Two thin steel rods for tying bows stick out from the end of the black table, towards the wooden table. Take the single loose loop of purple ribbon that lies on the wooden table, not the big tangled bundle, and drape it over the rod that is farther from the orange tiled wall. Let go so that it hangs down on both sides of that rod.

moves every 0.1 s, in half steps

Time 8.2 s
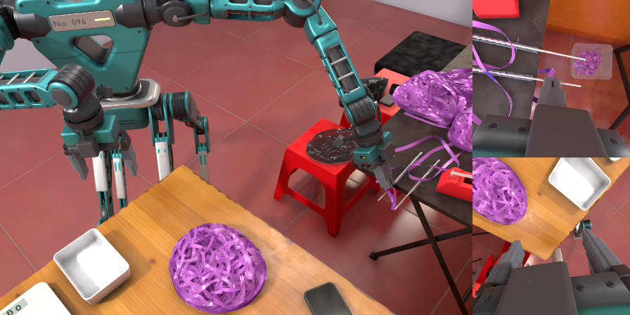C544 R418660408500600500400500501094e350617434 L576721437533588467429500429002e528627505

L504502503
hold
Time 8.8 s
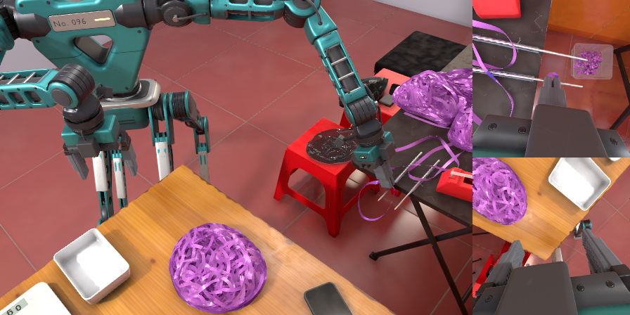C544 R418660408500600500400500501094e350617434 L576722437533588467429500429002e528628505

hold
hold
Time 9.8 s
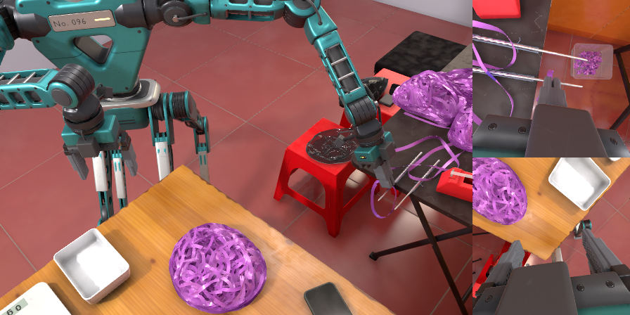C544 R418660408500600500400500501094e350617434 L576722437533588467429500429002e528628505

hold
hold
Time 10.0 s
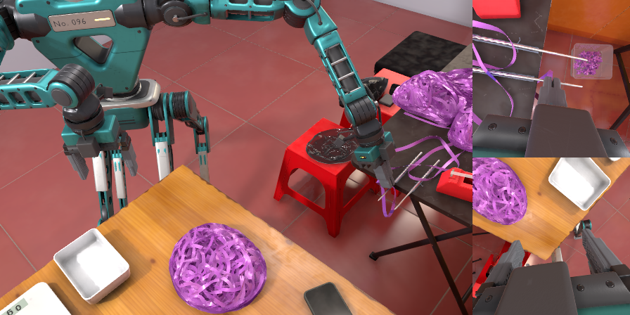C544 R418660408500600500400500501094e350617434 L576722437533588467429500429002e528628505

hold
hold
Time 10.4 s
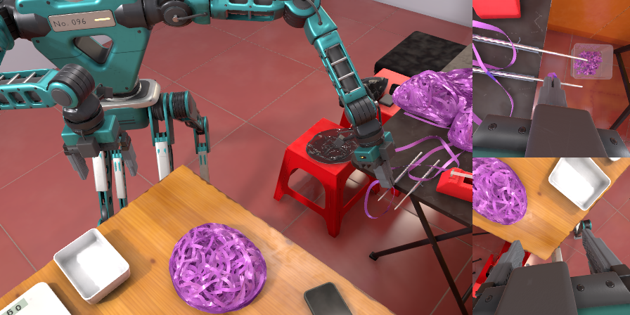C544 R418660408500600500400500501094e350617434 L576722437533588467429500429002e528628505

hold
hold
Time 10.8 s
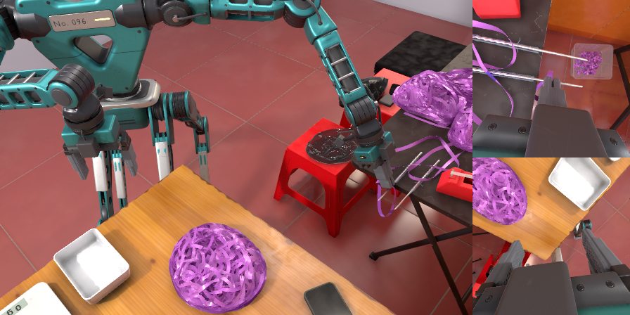C544 R418660408500600500400500501094e350617434 L576722437533588467429500429002e528628505

hold
hold
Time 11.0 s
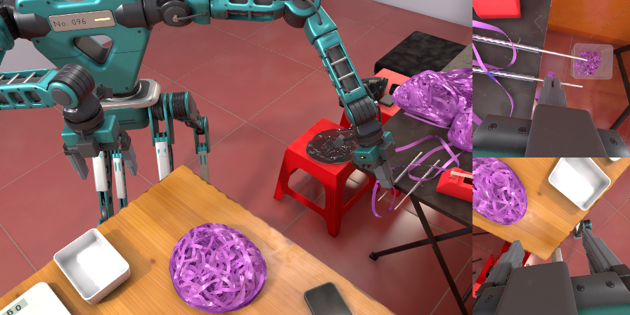C544 R418660408500600500400500501094e350617434 L576722437533588467429500429002e528628505

hold
hold
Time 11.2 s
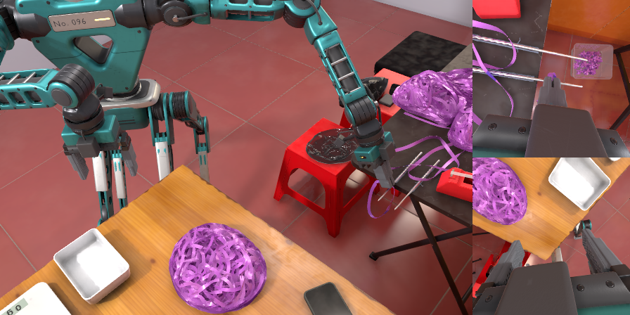C544 R418660408500600500400500501094e350617434 L576722437533588467429500429002e528628505

hold
hold
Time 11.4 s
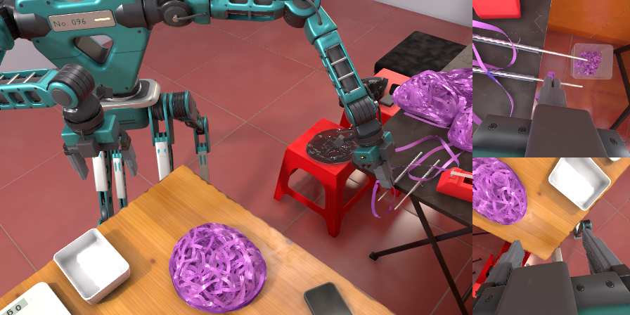C544 R418660408500600500400500501094e350617434 L576722437533588467429500429002e528628505

hold
hold
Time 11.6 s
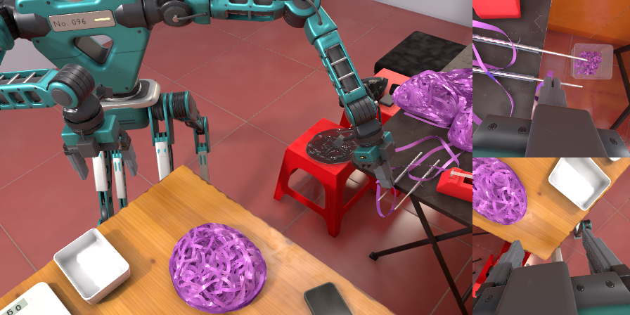C544 R418660408500600500400500501094e350617434 L576722437533588467429500429002e528628505

hold
hold
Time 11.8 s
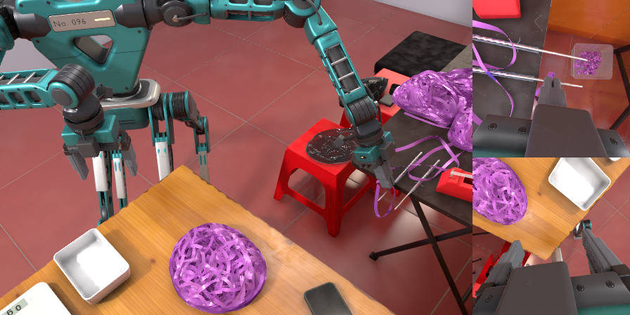C544 R418660408500600500400500501094e350617434 L576722437533588467429500429002e528628505

hold
hold
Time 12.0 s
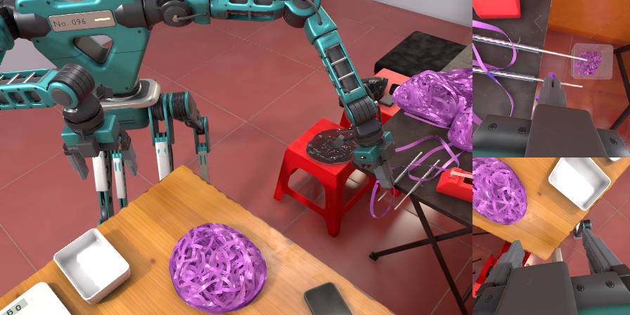C544 R418660408500600500400500501094e350617434 L576722437533588467429500429002e528628505

hold
hold
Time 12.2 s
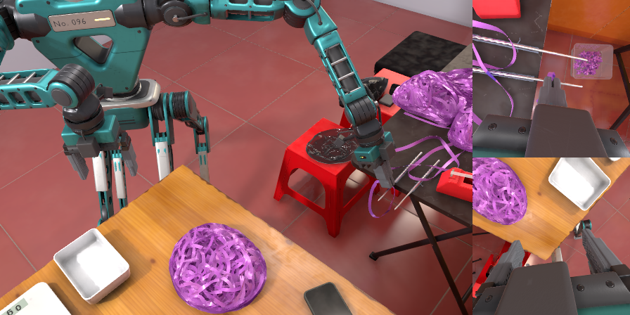C544 R418660408500600500400500501094e350617434 L576722437533588467429500429002e528628505

hold
hold
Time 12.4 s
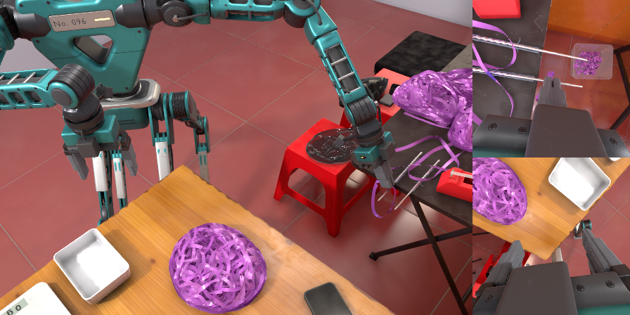C544 R418660408500600500400500501094e350617434 L576722437533588467429500429002e528628505

hold
hold
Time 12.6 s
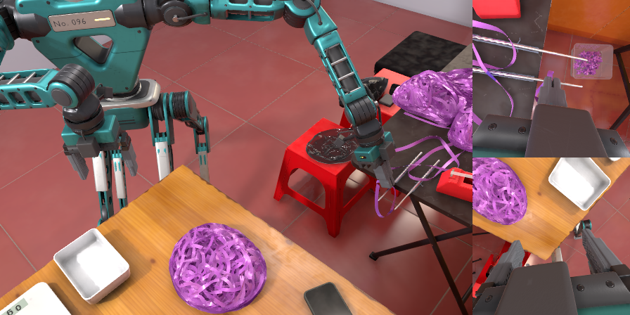C544 R418660408500600500400500501094e350617434 L576722437533588467429500429002e528628505

hold
L500500500500500500521
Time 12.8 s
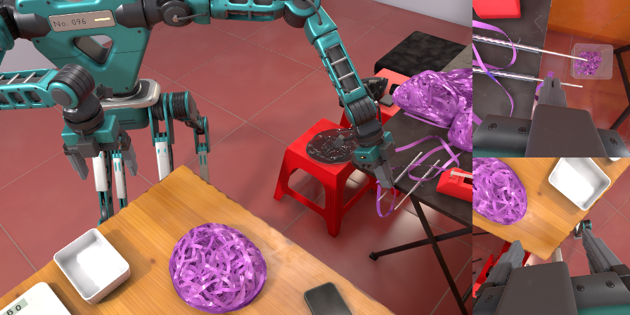C544 R418660408500600500400500501094e350617434 L576722437533588467429500429002e528628505

hold
hold
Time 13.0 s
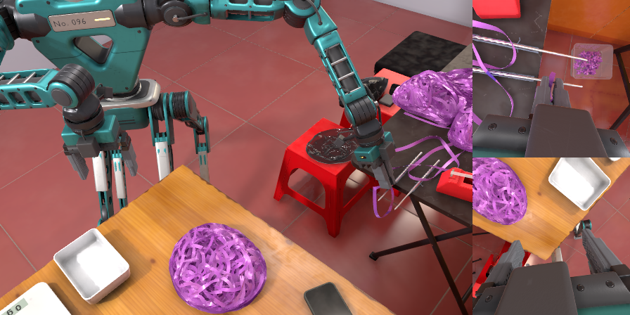C544 R418660408500600500400500501094e350617434 L576722437533588467429500429014e528628505

hold
hold
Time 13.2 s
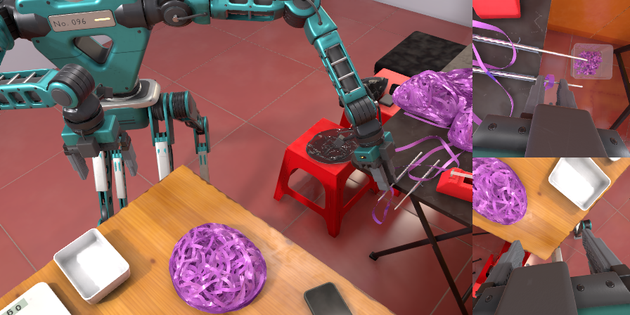C544 R418660408500600500400500501094e350617434 L576722437533588467429500429023e528628505

hold
L500492500
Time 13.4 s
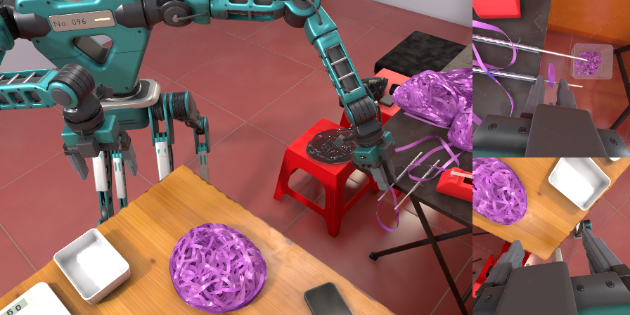C544 R418660408500600500400500501094e350617434 L576721437533588467429500429023e528628505

L500476498
L495456495500500500527
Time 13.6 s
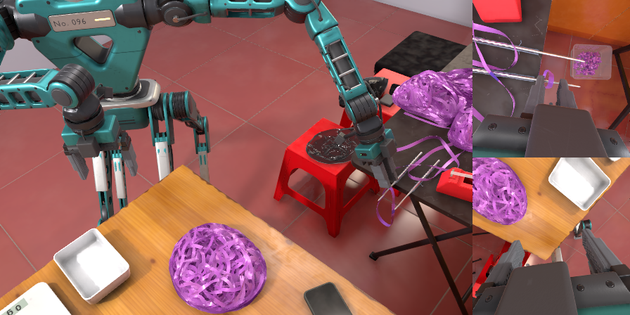C544 R418660408500600500400500501094e350617434 L576718437533588467429500429023e528624505

L484438487
L476426477500500500540
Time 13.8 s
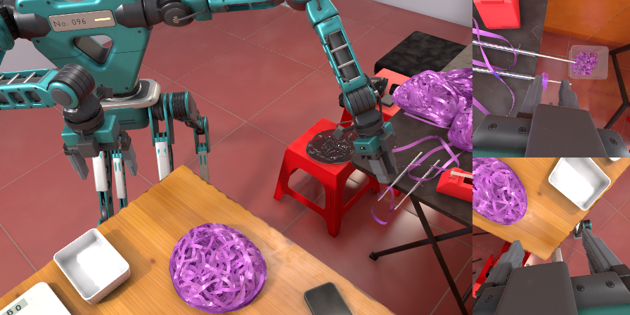C544 R418660408500600500400500501094e350617434 L574710435534588467429500429033e528615502

L473424474502500500540
L476434477502500502540
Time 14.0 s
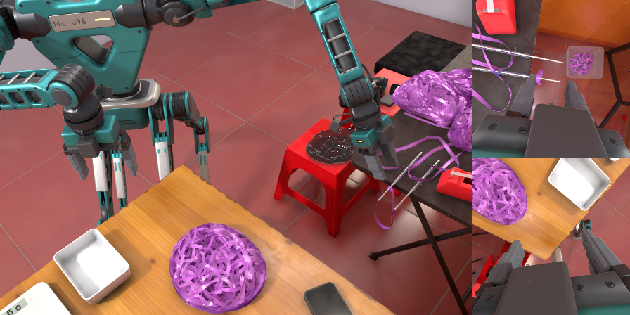C544 R418660408500600500400500501094e350617434 L572704433534588467429500429047e527605499

L483454482500500502540
L490474490500500500539
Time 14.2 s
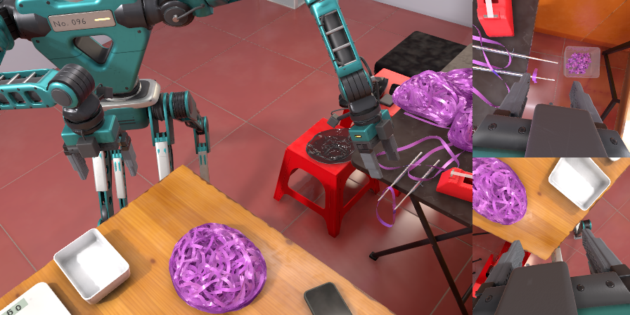C544 R418660408500600500400500501094e350617434 L569697430533588467429500429069e526601498

L495488495
hold
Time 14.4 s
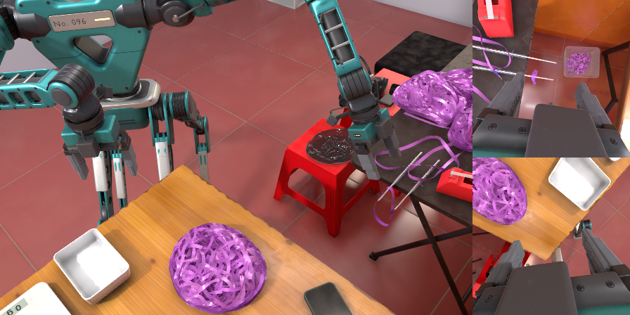C544 R418660408500600500400500501094e350617434 L569696430533588467429500429087e526599498

hold
hold
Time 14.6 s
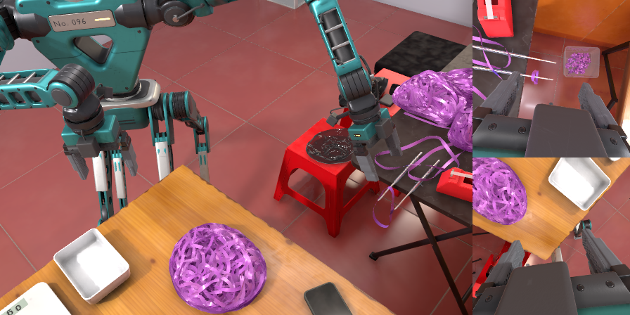C544 R418660408500600500400500501094e350617434 L569696430533588467429500429094e526600498

hold
hold
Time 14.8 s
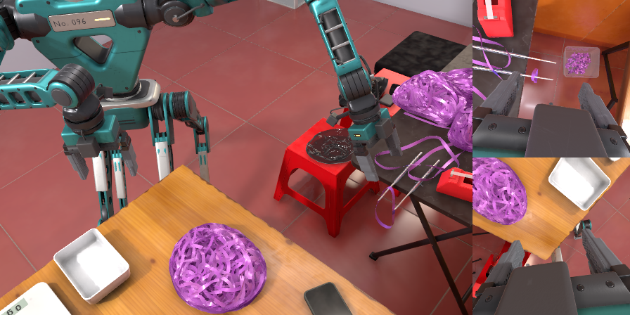C544 R418660408500600500400500501094e350617434 L569696430533588467429500429094e526600498

hold
hold
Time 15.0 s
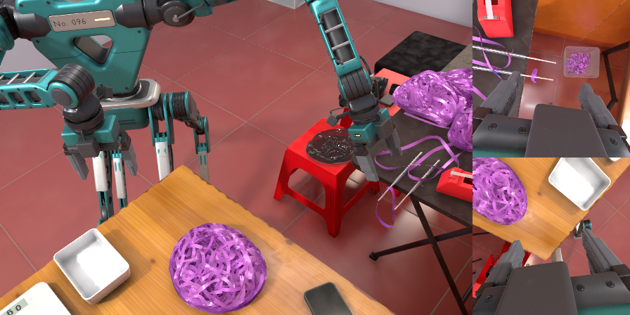C544 R418660408500600500400500501094e350617434 L569696430533588467429500429094e526600498

hold
hold
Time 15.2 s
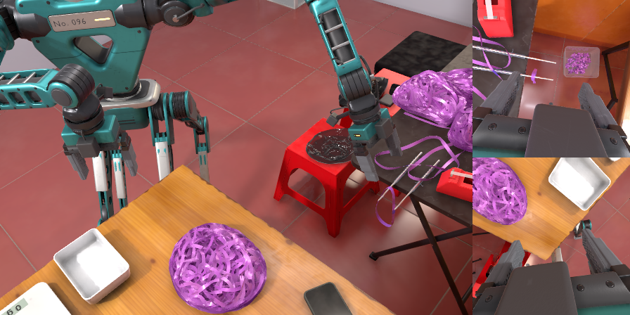C544 R418660408500600500400500501094e350617434 L569696430533588467429500429094e526600498

hold
hold
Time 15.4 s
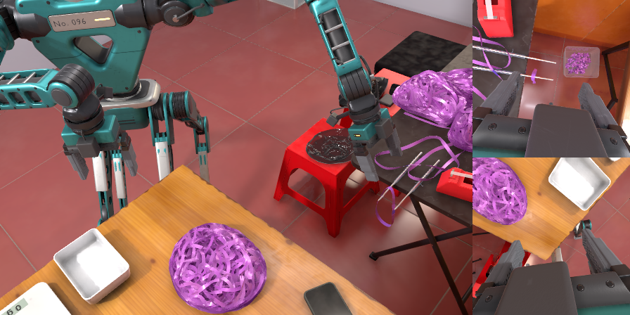C544 R418660408500600500400500501094e350617434 L569696430533588467429500429094e526600498

hold
hold
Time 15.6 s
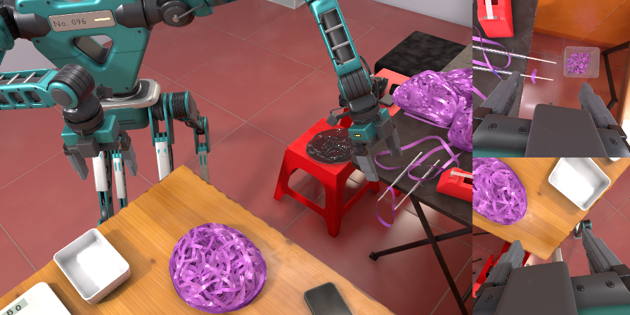C544 R418660408500600500400500501094e350617434 L569696430533588467429500429094e526600498

hold
hold
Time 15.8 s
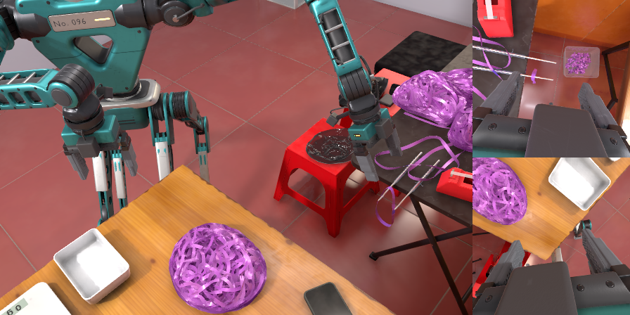C544 R418660408500600500400500501094e350617434 L569696430533588467429500429094e526600498

done
